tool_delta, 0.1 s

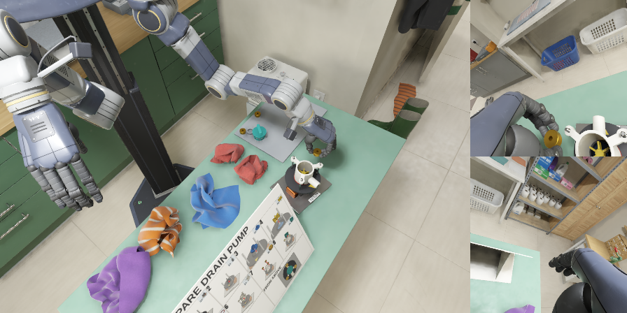R -296 440 283, 0 100 0, 44 0 -90, 96, tips 15 -12 123, 21 106 124, 4 106 125, -13 107 122, -28 104 102. L 202 788 551, 0 100 1, -96 -1 27, 17, tips 16 -30 125, 24 -61 126, 7 -62 125, -10 -43 56, -22 -42 51. Base. Camera 966, -6 82 57, 100 7 0

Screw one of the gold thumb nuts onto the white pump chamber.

R500499500500500500500 L513486507501501499485t503485496i498509497m500506498r500500500l501501501 B500500500
